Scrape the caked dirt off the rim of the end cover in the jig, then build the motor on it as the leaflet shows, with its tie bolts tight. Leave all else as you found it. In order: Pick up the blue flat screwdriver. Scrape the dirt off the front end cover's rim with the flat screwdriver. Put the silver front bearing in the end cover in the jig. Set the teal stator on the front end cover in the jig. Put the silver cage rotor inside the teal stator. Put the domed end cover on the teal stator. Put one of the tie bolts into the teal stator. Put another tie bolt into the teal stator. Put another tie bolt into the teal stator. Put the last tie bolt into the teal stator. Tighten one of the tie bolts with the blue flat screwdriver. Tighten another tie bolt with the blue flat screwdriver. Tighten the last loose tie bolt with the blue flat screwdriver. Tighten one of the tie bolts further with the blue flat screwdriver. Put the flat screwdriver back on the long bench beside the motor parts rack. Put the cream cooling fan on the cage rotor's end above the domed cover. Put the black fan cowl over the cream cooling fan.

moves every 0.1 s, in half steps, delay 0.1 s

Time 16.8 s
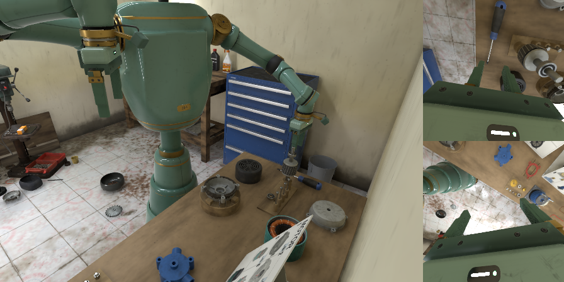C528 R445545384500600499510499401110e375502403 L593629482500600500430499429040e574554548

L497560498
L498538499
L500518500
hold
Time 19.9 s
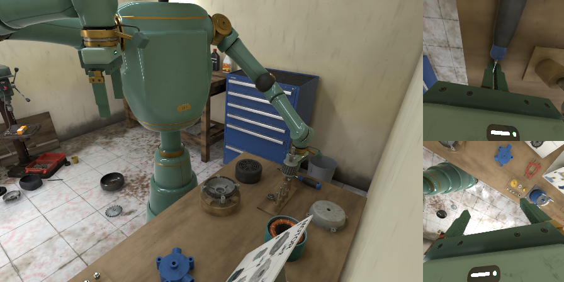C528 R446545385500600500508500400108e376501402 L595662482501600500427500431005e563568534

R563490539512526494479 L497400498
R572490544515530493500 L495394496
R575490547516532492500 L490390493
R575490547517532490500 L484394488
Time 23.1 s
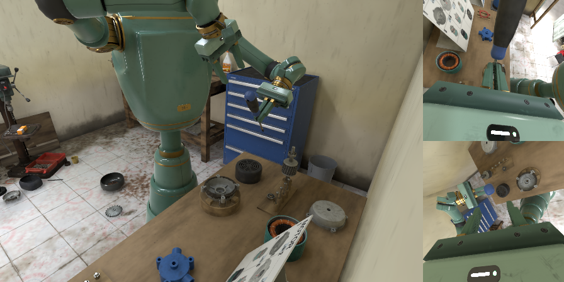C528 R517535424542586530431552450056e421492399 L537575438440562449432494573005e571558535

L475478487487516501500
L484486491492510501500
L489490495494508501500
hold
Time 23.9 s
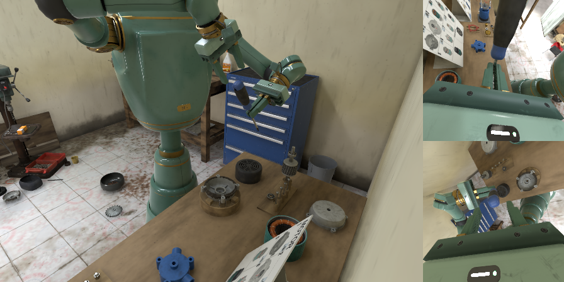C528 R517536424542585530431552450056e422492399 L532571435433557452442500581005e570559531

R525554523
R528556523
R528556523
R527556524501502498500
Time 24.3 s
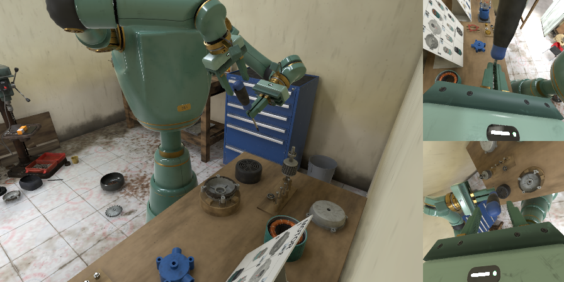C528 R523548428542586531431552450056e429498399 L532571435433557452442500581005e570559531

R522550521
R517540517
R510522510
R502506504
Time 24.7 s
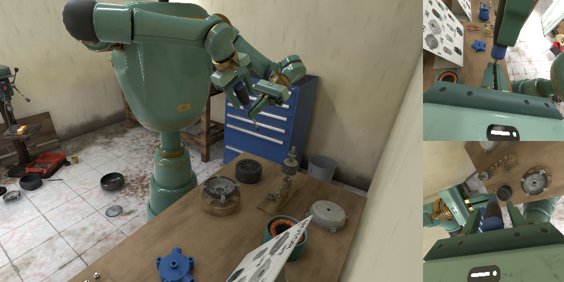C528 R527558432542585531430552451056e433503400 L532571435433557452442500581005e570559531

hold
hold
hold
hold
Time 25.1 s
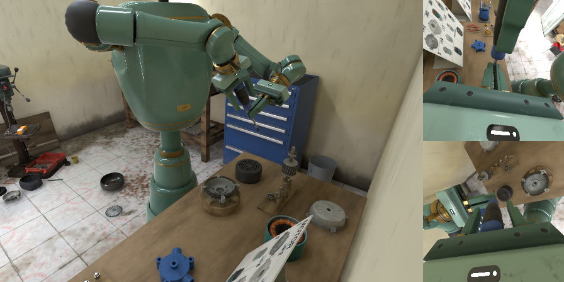C528 R528558432542585531430552451056e433503400 L532571435433557452442500581005e570559531

hold
R500502503
R502504504
R503506502
R502506501
R500506503
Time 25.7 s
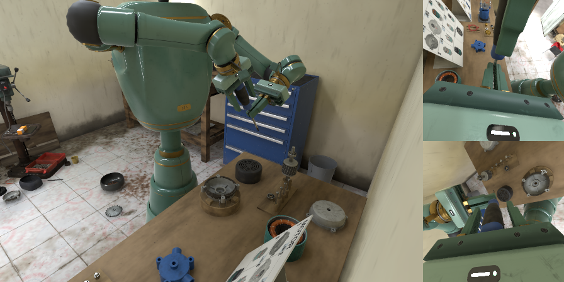C528 R528559433542585531430552451056e434504400 L532571435433557452442500581005e570559531

R502504504
R499498502
hold
hold
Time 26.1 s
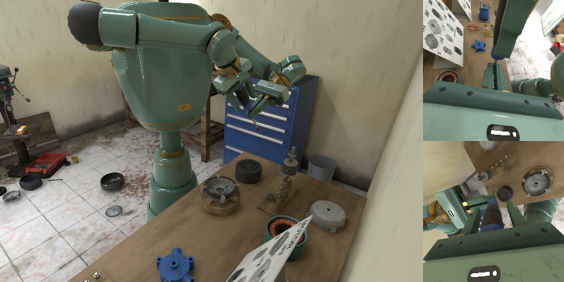C528 R528559433542585531430552451056e434504400 L532571435433557452442500581005e570559531

hold
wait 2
R499500502500500500460
R499500502500500500460
R499500502500500500460
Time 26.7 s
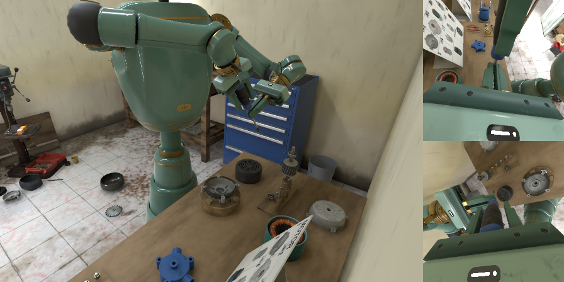C528 R528559433543585531430553451029e434504400 L532571435433557452442500581005e570559531

R500500500500500500490
R500500500500500500490
R499500502500500500490
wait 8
L500500500500500500535
hold
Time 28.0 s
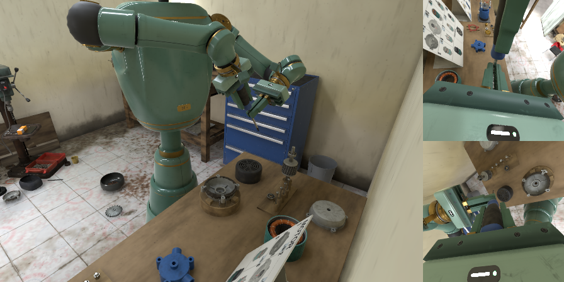C528 R528559433543585531430553451029e434504400 L532571435433557452442500581005e570559531

R500498503
hold
R499498502 L505494506
L522480518
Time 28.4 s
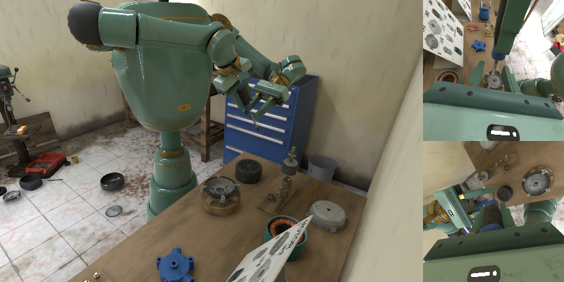C528 R528559433542585531430552451029e434504400 L532571435433557452442500581040e570558531

L538464530
L552452540
R499504502497496500500 L547460541500498500488
R496516505493488503500 L516494526503492500500
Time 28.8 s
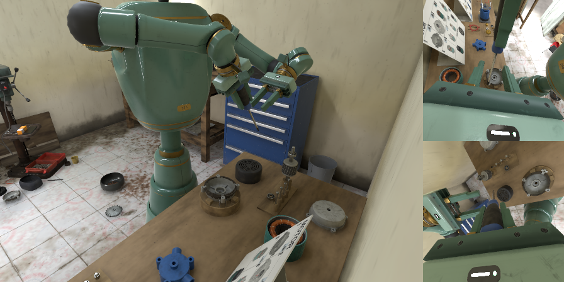C528 R528560433542585531431552451029e434504400 L541563442434557451441501581035e575552539

R493532507488478506500 L485534517506484499500
R491552509481464509500 L465564517507474497500
R491564513477456508500 L458580524508468496500
R490570517476454510500 L456588527508464496500
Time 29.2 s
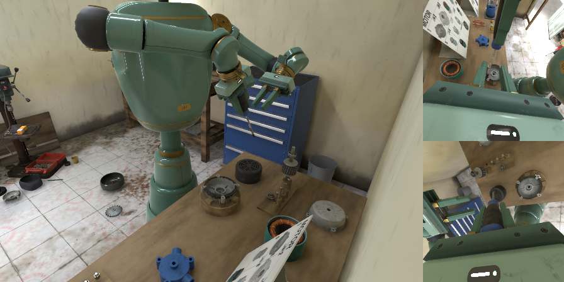C528 R527569435531590529441543431029e441509402 L538572446443560445430498571028e572557549

R489570515475452511500 L456588527508464496500e464542550
R489568512475452511500 L453586528508464496500e454548543
R489570512473452510500 L451588526508462496500e445554539
R492568511474452508500 L454588526508462496500e434558533
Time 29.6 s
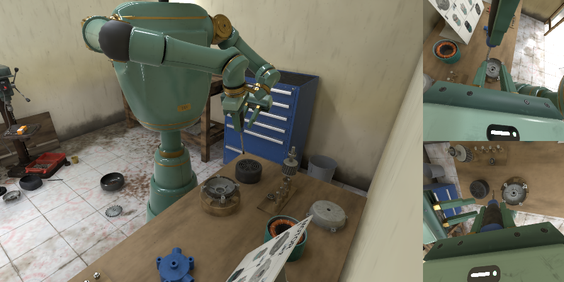C528 R525585438514597520469523408029e450515407 L528592453461565435413496548028e562567559

R492566511476454510500 L456588527509462494500e418564535
R491562509476456510500 L457588528509464494500e402564533
R493552507480462508500 L456592530509464494500
R495534506486474505500 L456592530509462494500
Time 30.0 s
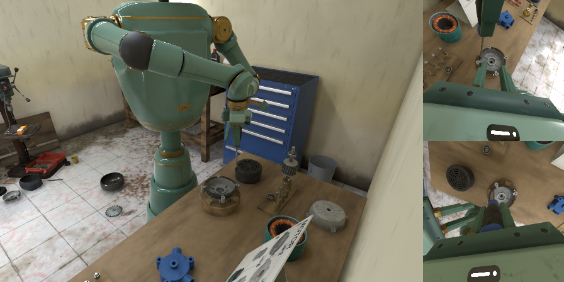C528 R523600441502600504502504400029e458521413 L518611459482570431403496522028e542580567

R498518503492486504500 L457588528509462494500
R498508503496494502500 L460582528509466494500
L465568524508472496500
R500498500 L475546517507482497500
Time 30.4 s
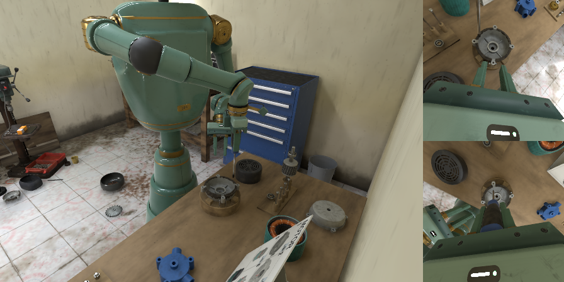C528 R522604441500600499512499401029e460522415 L510628464500574433400498498028e522586572

L487524511504490498500
L496510505
hold
L500500500
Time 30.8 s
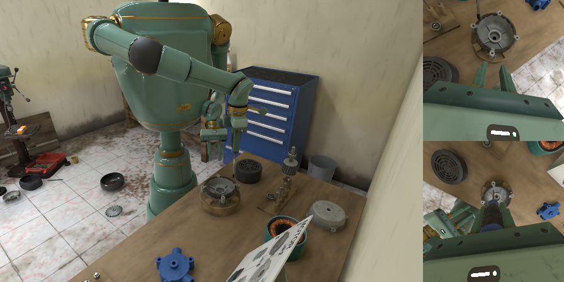C528 R523603441500600499512499401029e460522415 L506634467507576436401500489028e513587573

hold
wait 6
R503512500 L504514488
R505524496 L509528474500498500500
R506528495 L511532468
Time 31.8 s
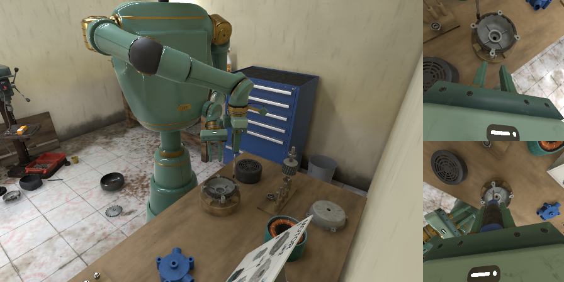C528 R523605441500600499512499401029e461524416 L507637465507576436401500489028e513588570

R505524496501498498500 L508532469500498500500
R502514497 L506530475
L504524481
R500498500 L503522482
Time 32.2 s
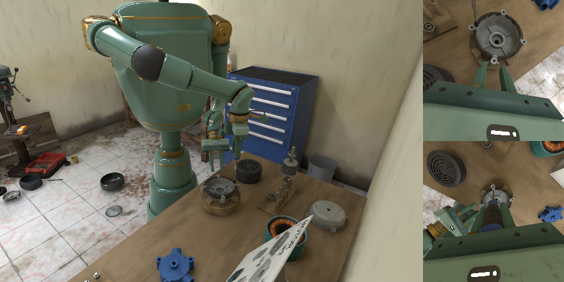C528 R524610440500600500513500401029e461527416 L509644459508576436401500487028e513590563

L502518484
L500510490
hold
L500502500
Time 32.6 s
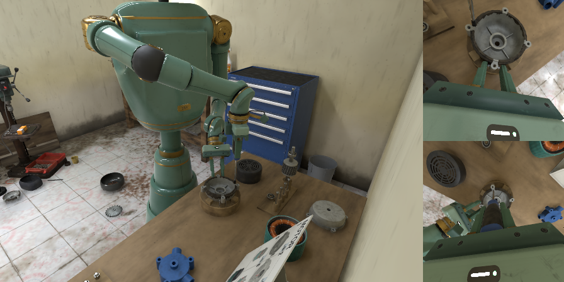C528 R524610440500600500513500401029e461527416 L509647456508576436401500487028e513591561

L500500500500500500472
hold
hold
hold
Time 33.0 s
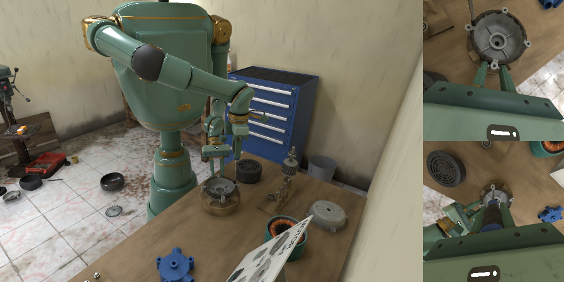C528 R524610440500600500513500401029e461527416 L509647456508576436401500487028e513591561

hold
hold
L500500500500500500515
L500500500500500500505
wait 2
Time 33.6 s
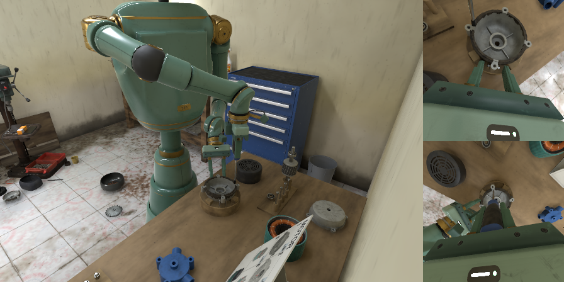C528 R524610440500600500513500401029e461527416 L509647456508576436401500487033e513591561

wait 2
L499498502
L499494502
L500494503500500500468
L499496502
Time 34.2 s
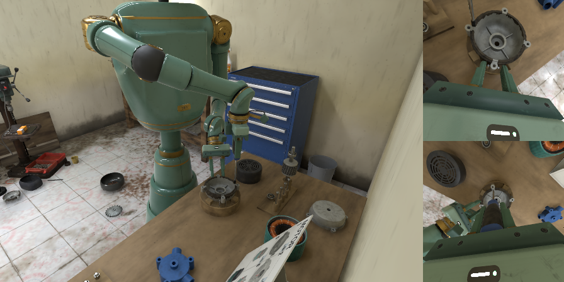C528 R524610440500600500513500401029e461527416 L509646456508576436401500487033e513591561

hold
hold
hold
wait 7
R501500491507500500500
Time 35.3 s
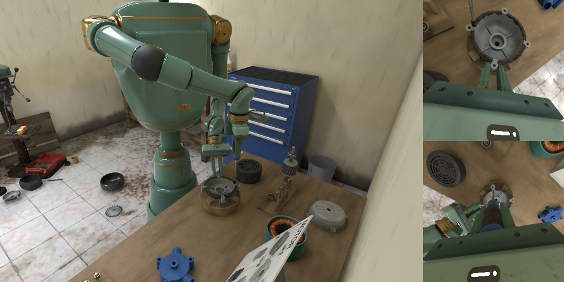C528 R524610440500600500513500401029e461527416 L509646456508576436401500487015e513591561

R503500482515500503500
R504498481518500503500
R505500484516500502500
R503504490
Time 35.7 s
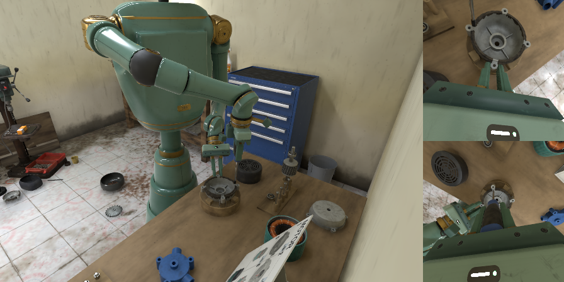C528 R525610437499599510512510401029e459530416 L509646456508576436401500487015e513591561

R500508497
R499508502500500500500
R499508502
R499510502
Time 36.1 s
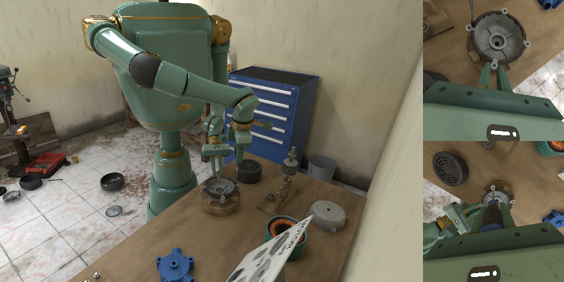C528 R525611436498599513512513402029e459532416 L509646456508576436401500487015e513591561

R499514504
R497514508
R496514509
R497514508
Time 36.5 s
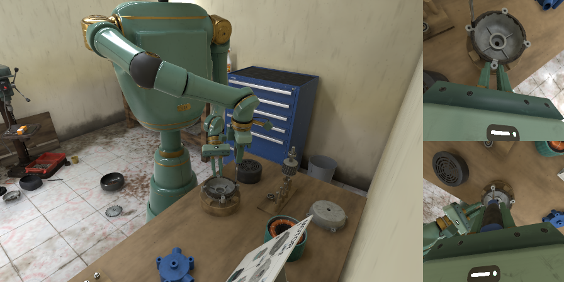C528 R525611436499599512513512401029e459532416 L509646456508576436401499487015e513591561

hold
hold
R497514510
R495514516503498500500
R494514523504486501500
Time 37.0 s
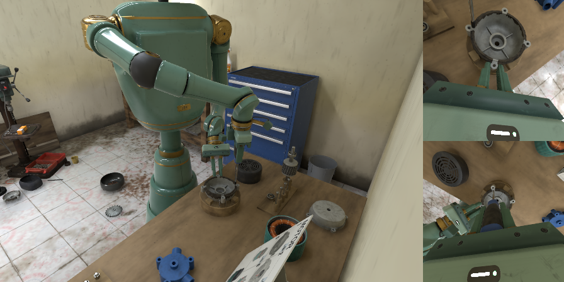C528 R525611437499599511513511401029e459531416 L509646456508576436401499487015e513591561

R493516530506472502500
R492516531506466502500
R490516535509466504500
R487516535513466507500
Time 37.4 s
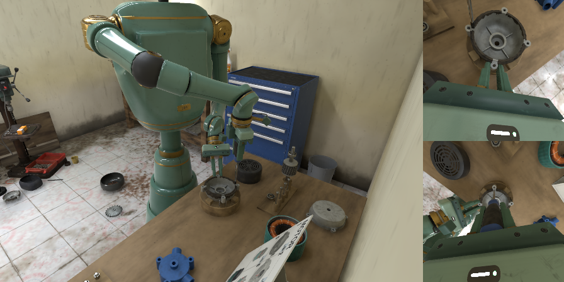C528 R525611439498600506534507406029e460531417 L509646456508576436401499487015e513591561

R484518535513466507500e506516512
R487518525509466504500
R486518527510466507500
R480516530511466508500
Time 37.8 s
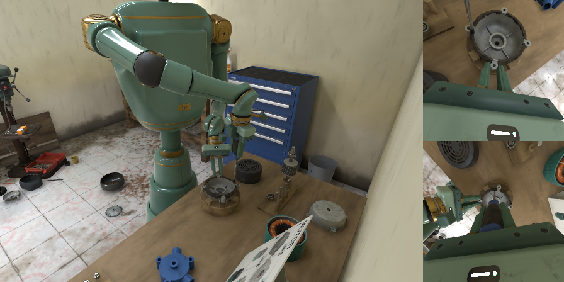C528 R524611443496600505556506418030e462531418 L509646456508576436401500487015e513590561

R478516531513468509500
R484518523511480508500
hold
hold
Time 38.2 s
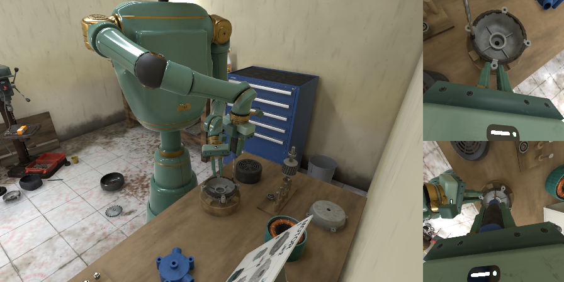C528 R523611445495600505568508427030e461532419 L509646456508576436401500487015e513590561

hold
R483516517509484509500
R479516522509470509500
R475516524510466510500
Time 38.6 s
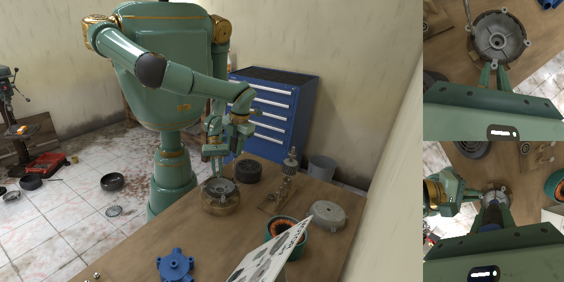C528 R522611446495600504574507433030e461532419 L509646456508576436401500487015e513590561

R473516527511466513500
R479516515504468508500
R483516510500468503500 L500498500
R481516509500466503500
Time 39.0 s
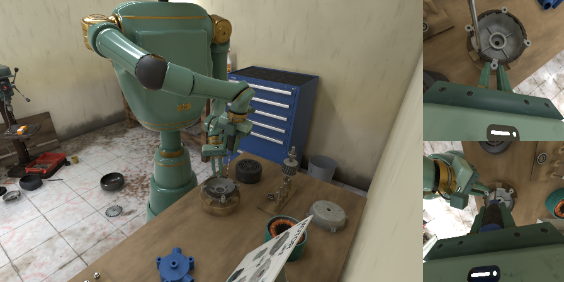C528 R518611450489599506588512453030e462534419 L509646456508576436401500487015e513590561

R480514508500466500500
R480514508500466500500
R480514508500466503500
R479514505500466503500
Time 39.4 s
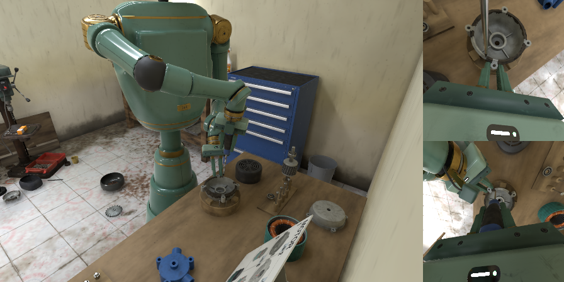C528 R515611452488599503597512481030e460535418 L509646456508576436401500487015e513590561

R480514503499470502500
R486514502499480502500
hold
hold
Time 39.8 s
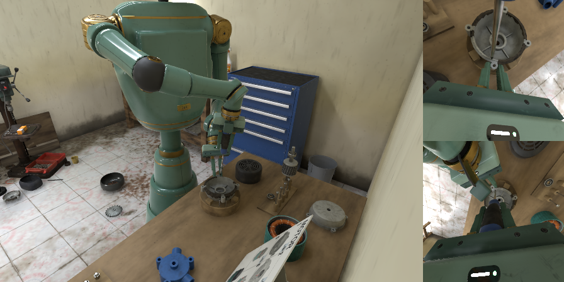C528 R513611452488599500599512495030e460535418 L509646456508576436401500487015e513590561

R487514501500486503500
R480514500500472503500
R476514500500466503500
R474516498500466507500
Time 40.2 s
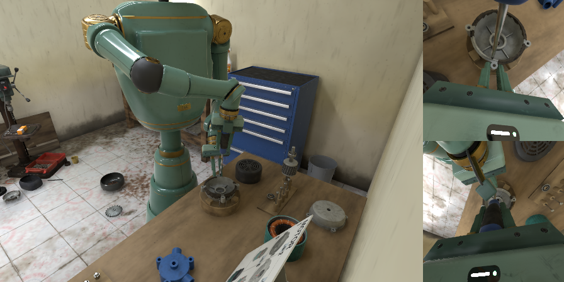C528 R512611452491600499599509508030e459535417 L509646456508576436401500488015e513590561

R472516497499466512500
R468516497498466513500
R472516494499468509500
R480516493499468504500
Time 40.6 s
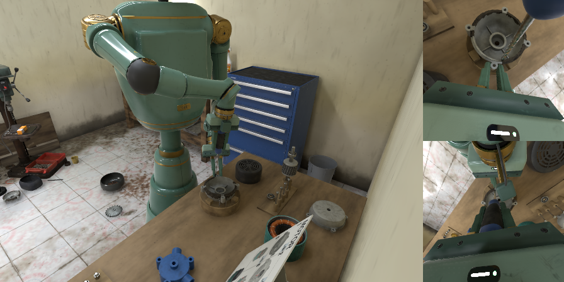C528 R507611452489599496593512536030e456536415 L509646456508576436401500487015e513590561

R480516493499466502500
R480516493499466502500
R481516492499466502500
R481516492499468502500
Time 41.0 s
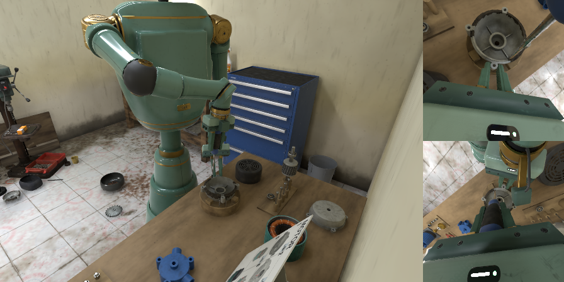C528 R504611450490599492580512558029e454536413 L509646456508576436401500487015e513590561

R486516492500482503500
hold
hold
hold
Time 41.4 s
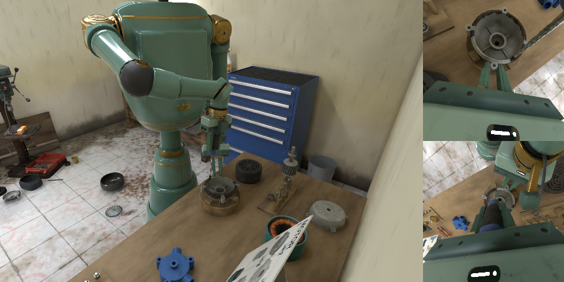C528 R502611450490599492575513564029e453536413 L509646456508576436401500487015e513590561

R492514494500486500500
R487514488500472500500
R485514484499466502500
R483514483495466504500
